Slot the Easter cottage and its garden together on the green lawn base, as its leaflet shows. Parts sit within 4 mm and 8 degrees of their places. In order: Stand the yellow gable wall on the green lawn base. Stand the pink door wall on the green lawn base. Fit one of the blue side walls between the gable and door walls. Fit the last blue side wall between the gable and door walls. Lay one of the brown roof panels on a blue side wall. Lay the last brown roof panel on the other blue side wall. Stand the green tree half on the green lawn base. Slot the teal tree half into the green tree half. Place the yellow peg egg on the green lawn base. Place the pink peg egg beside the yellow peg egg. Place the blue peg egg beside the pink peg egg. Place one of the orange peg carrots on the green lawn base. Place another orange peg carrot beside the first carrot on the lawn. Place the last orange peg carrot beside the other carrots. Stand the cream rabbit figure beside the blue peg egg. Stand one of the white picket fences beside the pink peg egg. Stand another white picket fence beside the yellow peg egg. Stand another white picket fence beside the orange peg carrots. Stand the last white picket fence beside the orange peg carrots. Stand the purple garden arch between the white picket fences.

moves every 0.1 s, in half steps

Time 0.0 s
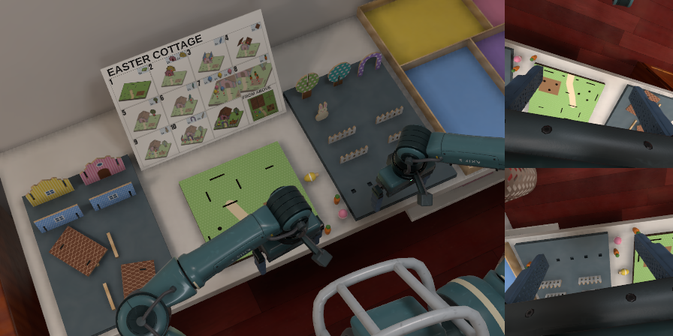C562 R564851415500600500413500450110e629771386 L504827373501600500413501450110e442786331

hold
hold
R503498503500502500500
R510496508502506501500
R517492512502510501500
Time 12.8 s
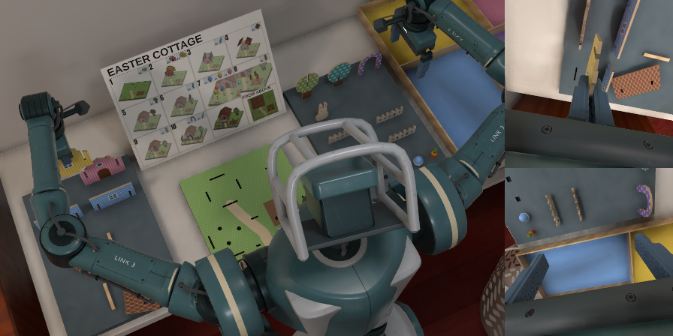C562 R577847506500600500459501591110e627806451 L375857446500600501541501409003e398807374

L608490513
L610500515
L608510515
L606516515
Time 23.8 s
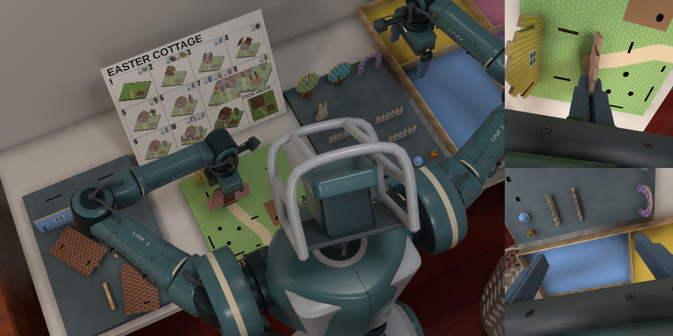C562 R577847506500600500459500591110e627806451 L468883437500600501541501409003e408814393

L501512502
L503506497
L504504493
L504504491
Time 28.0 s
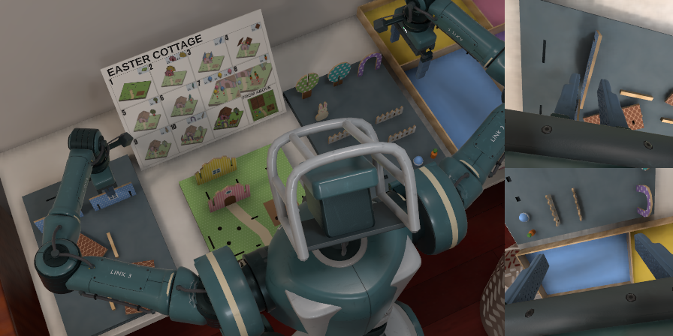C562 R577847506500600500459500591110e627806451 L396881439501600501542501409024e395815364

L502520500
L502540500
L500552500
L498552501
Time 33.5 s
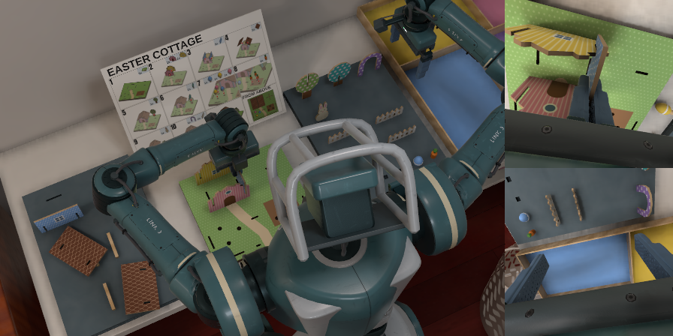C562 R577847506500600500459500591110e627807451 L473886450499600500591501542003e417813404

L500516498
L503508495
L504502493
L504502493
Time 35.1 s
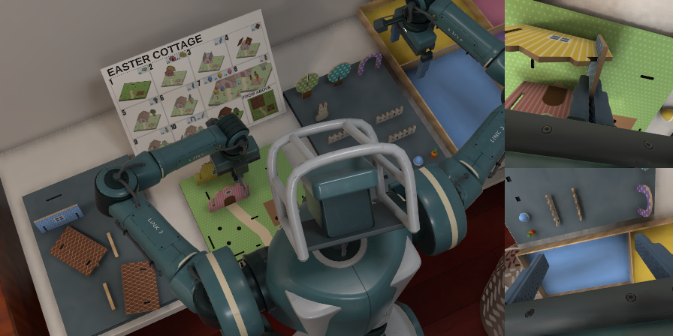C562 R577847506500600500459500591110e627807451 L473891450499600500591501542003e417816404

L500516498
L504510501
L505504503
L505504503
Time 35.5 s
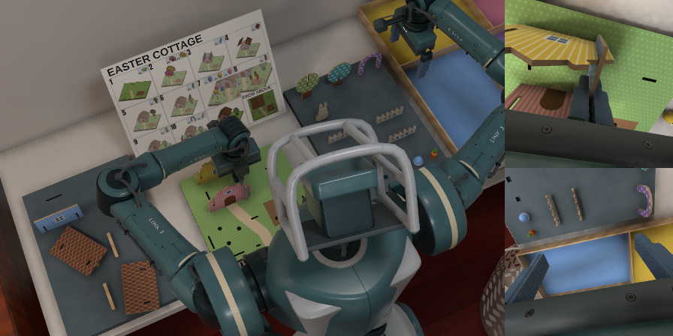C562 R577847506500600500459500591110e627807451 L473893450498600500591501542003e418817405

L504506501
L502512500
L500514500
hold
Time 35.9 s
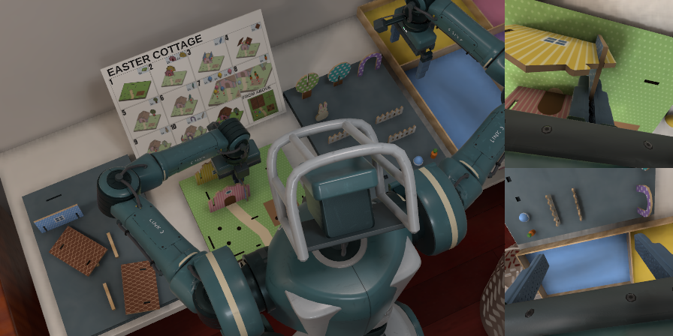C562 R577847506500600500459500591110e627807451 L473895450499600500591501542003e418818405

hold
L500502500500500500515
hold
hold
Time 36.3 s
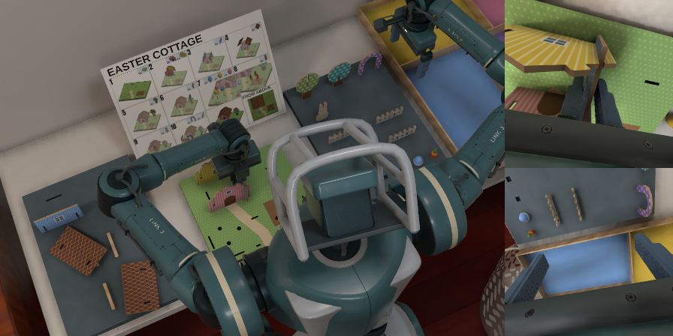C562 R577847506500600500459500591110e627807451 L473895450499600500591501542018e418818405

hold
L500496500
L500476500
L498454500
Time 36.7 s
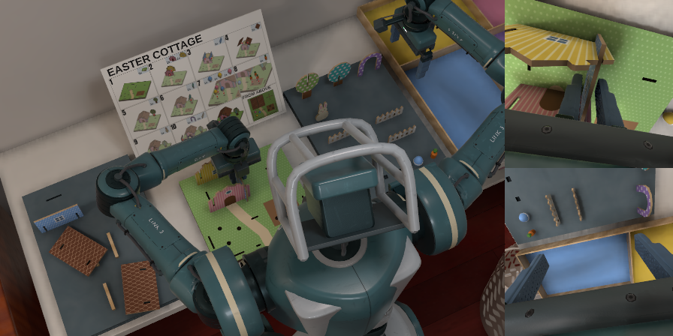C562 R577847506500600500459500591110e627807451 L473891450499600500591501542018e418817404

L497440497
L491434496500498500506
L467440492500490500500
L442450485500480500500
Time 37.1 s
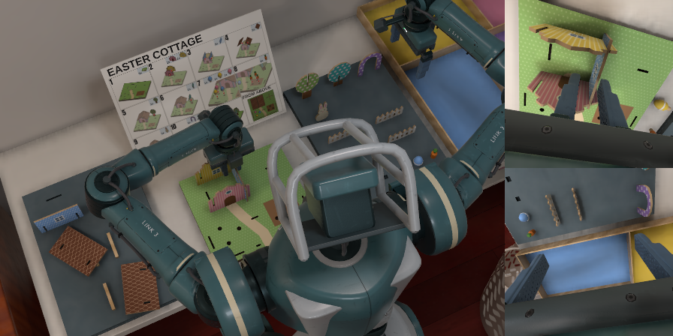C562 R577847506500600500459500591110e627807451 L470879449499600501589501545024e414811401

L420462482500472500500
L410472481500466500500e454482437
L409480483498464500500e461486441
L413484484498464500500
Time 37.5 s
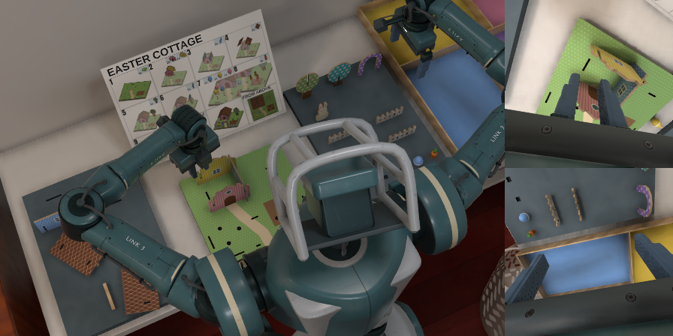C562 R577847506500600500459500591110e627807451 L449872444499600500574501568024e405807387

L418488483500464500500
L418488481500464502500
L417488479500464502500
L414490480500464500500
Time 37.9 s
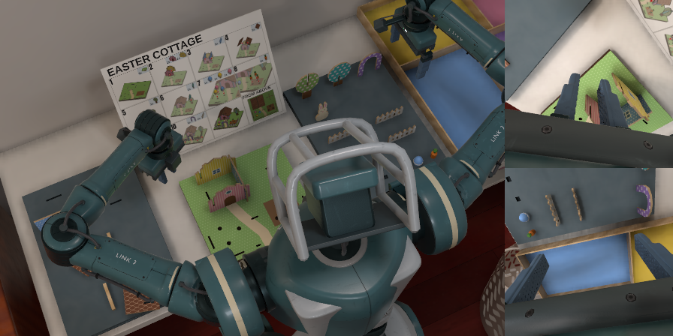C562 R577847506500600500459500591110e627807451 L430869440499600500552501585024e398807375

L416492481500464500500
L421494480498464500500
L421494480498464500500
L420494482500464502500e492498465
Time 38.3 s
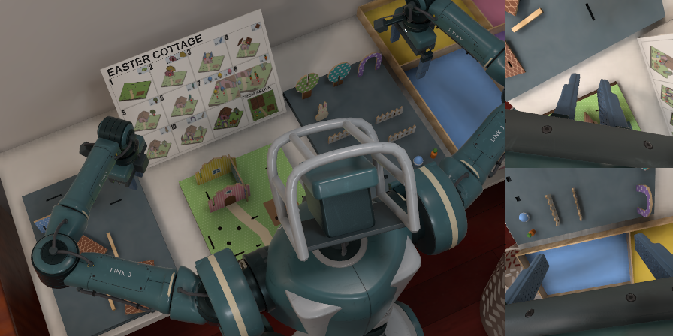C562 R577847506500600500459500591110e627807451 L412868435500600499527501596024e395808364

L422496482500464502500e494498467
L423496485500464500500e495498470
L420498482500464500500
L417500479500464502500
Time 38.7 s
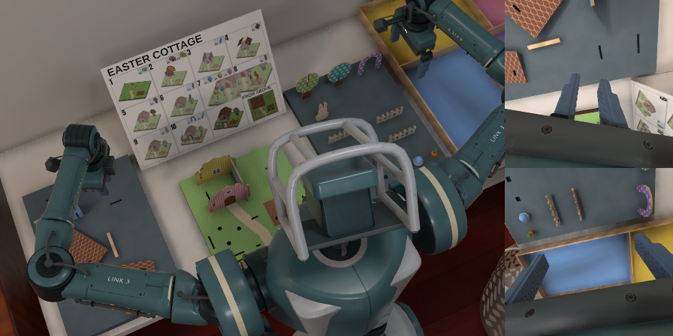C562 R577847506500600500459500591110e627807451 L395867431500600499499501600024e394808358

L415506478500464502500
L414512480500464500500
L410518479500464500500
L411520477500466502500
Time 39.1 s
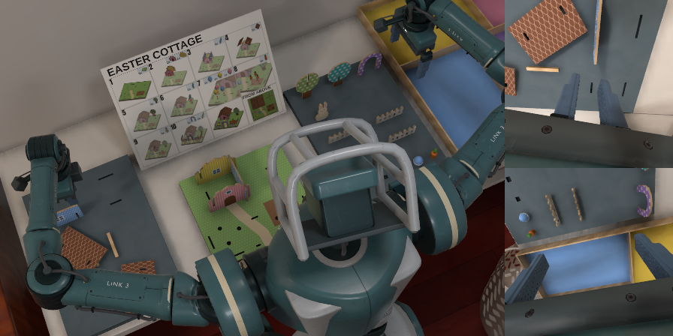C562 R577847506500600500459500591110e627807451 L376870426500600499472501596024e394810355

L423530478500470502500
L440540483502478500500
L463542491502488500500
L482536498
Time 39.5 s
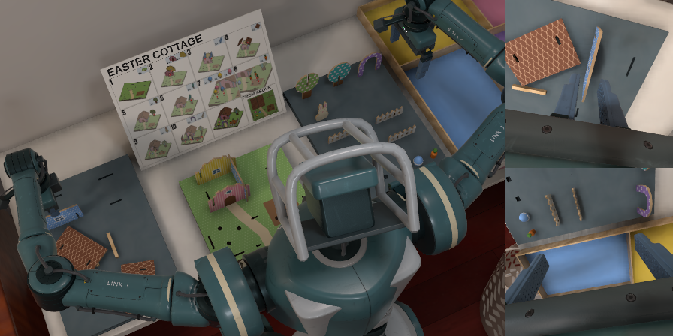C562 R577847506500600500459500591110e627807451 L365879423500600499458501591024e393813355

L494520500
hold
hold
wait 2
L500520500
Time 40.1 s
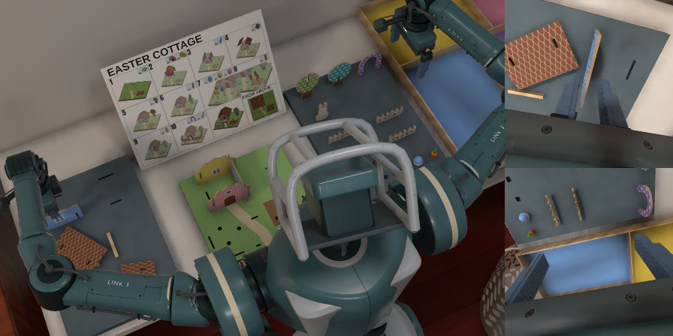C562 R577847506500600500459500591110e627807451 L364880423500600499459501591024e393814356

L498542500
L498552500
L500552500
L500544500e502506509
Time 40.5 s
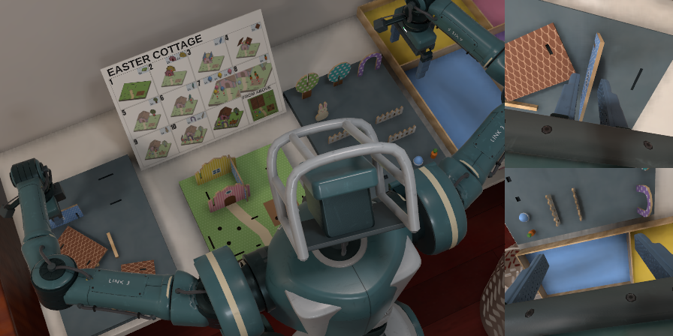C562 R577847506500600500459500591110e627807451 L364890423500600499459501591024e394818357

L500532500e499504512
L500516502
L500504500
L500498500
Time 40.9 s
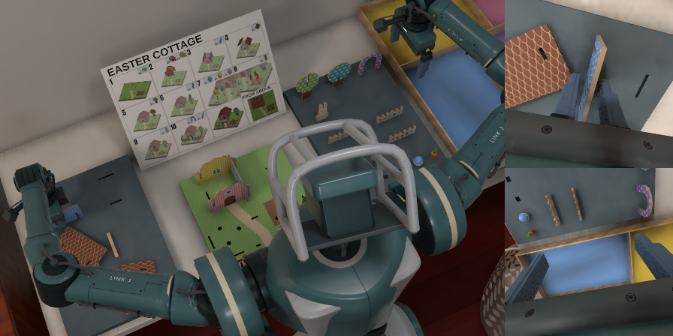C562 R577848506500600500459500591110e627807451 L364895424500600499459501591024e394818359

L500500500500500500476
hold
hold
hold
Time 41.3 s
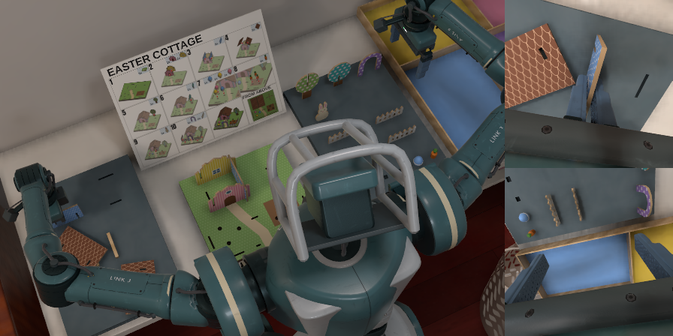C562 R577847506500600500459500591110e627807451 L364895423500600499459501591004e394818359

hold
hold
L500498500
L500488500
L502474500
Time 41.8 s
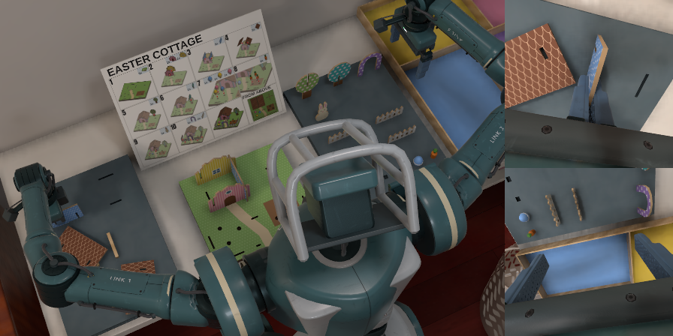C562 R577847506500600500459500591110e627807451 L364894423500600499459501591003e394818359

L512456503500502500500
L524444504500506500500
L544446507500518500500
L561454511500530500500
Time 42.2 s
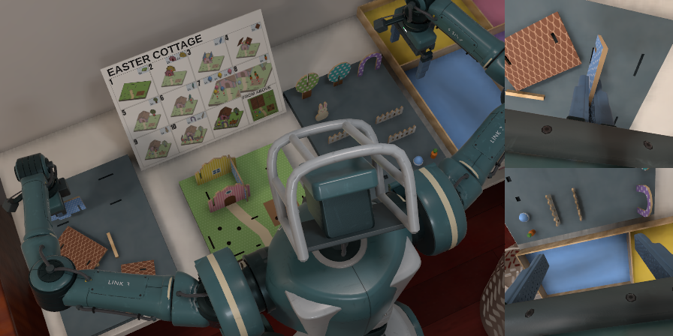C562 R577847506500600500459500591110e627807451 L369883424500600499465500594003e393814355

L571462514498536500500
L575468513498536500500
L575474515500538500500
L570476516500538500500
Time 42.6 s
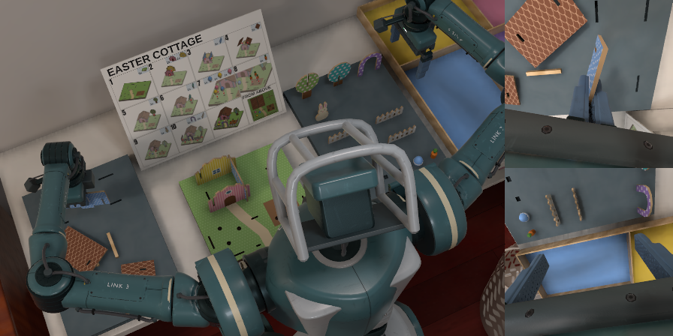C562 R577847506500600500459500591110e627807451 L385876428499600499492501600003e393812354

L569478513500538498500
L569480511500538498500
L569484513500538500500e502486515
L568486515498536500500
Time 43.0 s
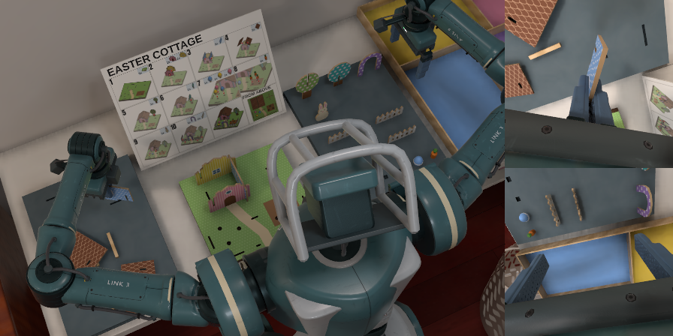C562 R577847506500600500459500591110e627807451 L400871430499600500521501598003e394810357

L568486515498536500500
L566486515500538500500
L564484514500538500500
L565486512500538498500
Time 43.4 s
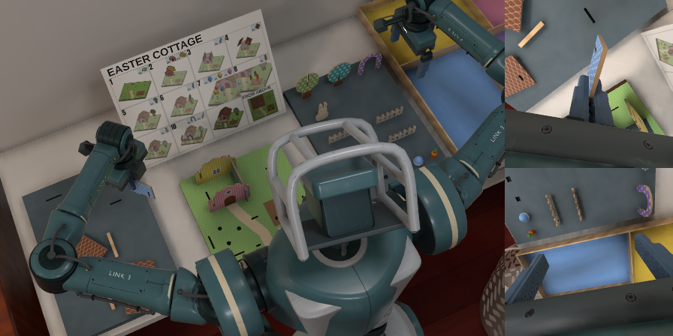C562 R577847506500600500459501591110e627807451 L415868434498600499548501588003e395808363

L567488511500538498500
L567488511500536500500
L569488513500538500500e513484538
L572488516500538500500
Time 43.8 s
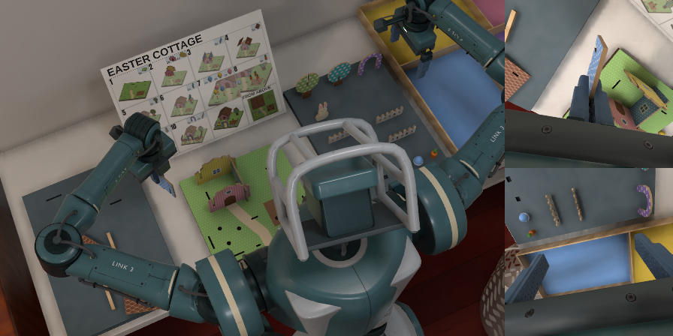C562 R577847506500600500459500591110e627807451 L428866436498600500569501573003e397805370

L579492516500536500500
L583498515500536498500
L579504514500532498500
L567510511500526500500
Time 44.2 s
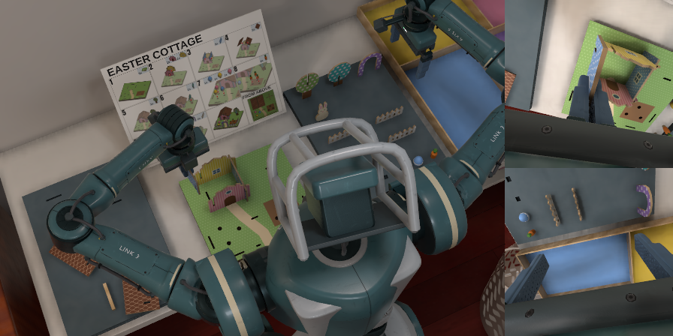C562 R577847506500600500459500591110e627807451 L445864440499600501586501551003e402804381

L543526509500516500500
L521540505500506498500
L510544502
L504538499
